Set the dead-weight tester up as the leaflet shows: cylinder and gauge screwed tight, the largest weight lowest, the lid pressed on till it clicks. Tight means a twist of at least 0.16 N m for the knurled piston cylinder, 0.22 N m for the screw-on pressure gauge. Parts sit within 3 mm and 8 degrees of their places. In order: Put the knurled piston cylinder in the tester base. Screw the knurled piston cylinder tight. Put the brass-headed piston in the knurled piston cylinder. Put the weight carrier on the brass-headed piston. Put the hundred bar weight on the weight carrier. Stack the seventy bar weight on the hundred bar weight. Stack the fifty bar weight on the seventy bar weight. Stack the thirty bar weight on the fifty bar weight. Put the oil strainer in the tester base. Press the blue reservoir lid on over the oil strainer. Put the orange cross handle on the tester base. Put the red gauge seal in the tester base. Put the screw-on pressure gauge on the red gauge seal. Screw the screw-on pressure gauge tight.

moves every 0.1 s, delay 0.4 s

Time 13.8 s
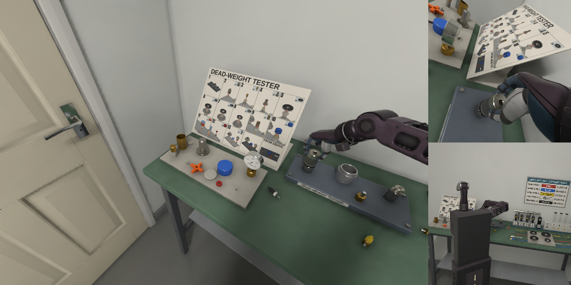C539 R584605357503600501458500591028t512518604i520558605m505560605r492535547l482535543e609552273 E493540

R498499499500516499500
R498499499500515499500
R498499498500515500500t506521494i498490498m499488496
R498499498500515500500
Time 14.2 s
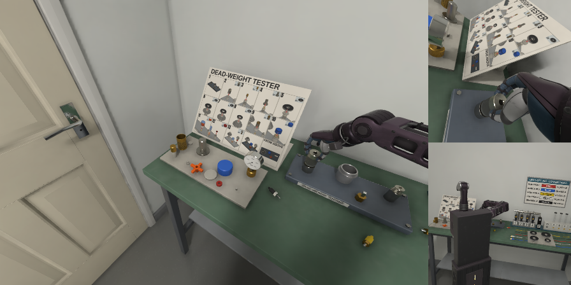C539 R584605357503600501473500596028t511519604i520558605m506560605r492535547l482535543e609552272 E493540

R498499498500515500500
R498499498500515500500
R498499498500515500500
R498499498499515500500
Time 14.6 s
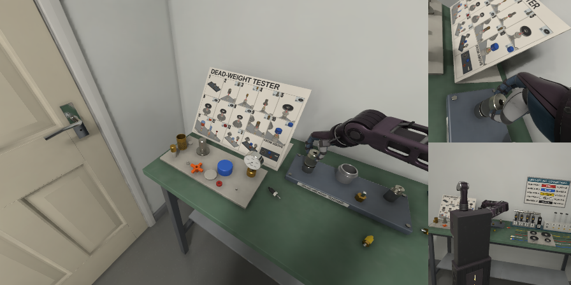C539 R584605357503600500493500600028t511519604i520558605m506560605r492536547l481536543e609551272 E493540

R497499498499515500500
R498499498500516500500e495494508
R498499498500515499500
R498499498500515499500
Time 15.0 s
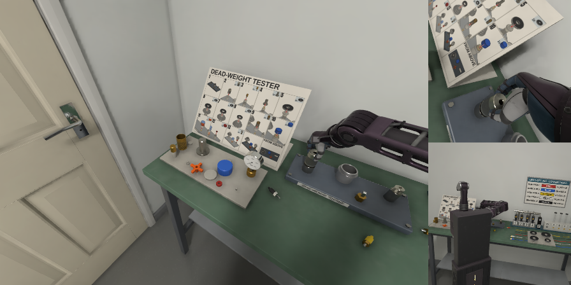C539 R584605357503600500513500599028t512519604i519558605m506561605r492536547l481536543e608551274 E493540

R498499498500515500500
R498499497500516500500
R498499497499516500500
R498500497499515500500t505519495i498488497
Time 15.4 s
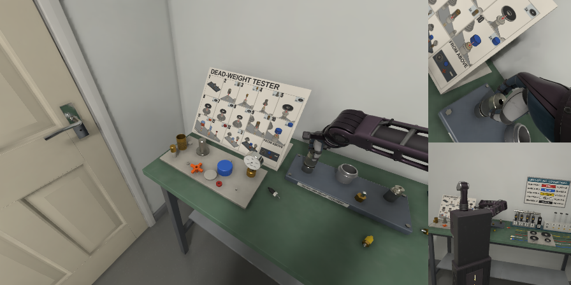C539 R583605357503600499532500595028t512519604i519559605m506561605r492536547l481536543e607549276 E493540

R498500498500515500500
R498499497500515500500
R498499497499515500500
R498500498499515500500
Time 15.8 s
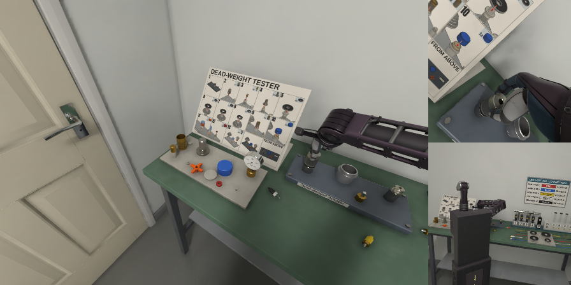C539 R583605357503600498551500586028t513520604i520559606m506561606r492536547l481536543e605548279 E493540

R497500498500515500500
R497499497500516499500t501518494e490494511
R497500497499515500500e488489512
R497499498499515500500e486484512
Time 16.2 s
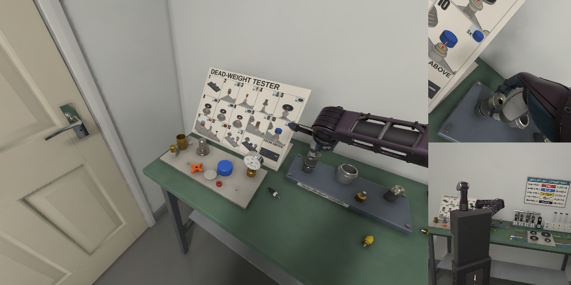C539 R583605358502600498566500575028t515520604i519560606m506561606r492536547l481536543e602548283 E493540

R497500497500514500500t501513497i499489497m500489497e486485512
R497500497500510500500t501505499i500496499m500496499
R495500499t501499500i500501500m500501500
R483500507501501501500t501497500i499503500m500502500
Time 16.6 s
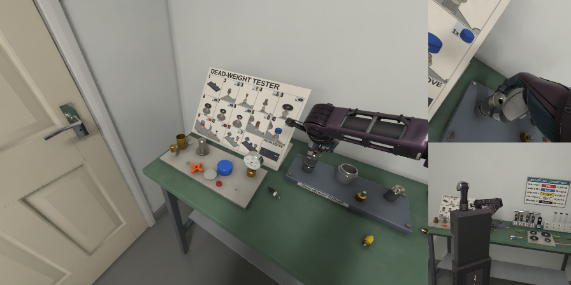C539 R583605358502600497580500560028t514520604i519560606m506561606r492536547l481536543e598545287 E493540

R470501515502500501500t501494500i499504500m500504500e479496519
R465501510502500501500t499483501i500515499m500512499r500500501l500499503e478490517
R470500499t498483501i500516500m500513498r500499505l501498504e485488509
R485499493t498487500i501511499m500510499r500499504l501497504e494492502
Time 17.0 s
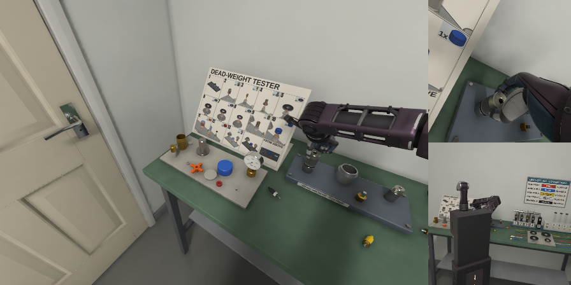C539 R583605358501600497587500549030t514520604i520562606m506564606r492536547l481536543e595541290 E493540

Rm500502500r500499506l500499504
hold
Rr500499504l500500502
Rr500500502
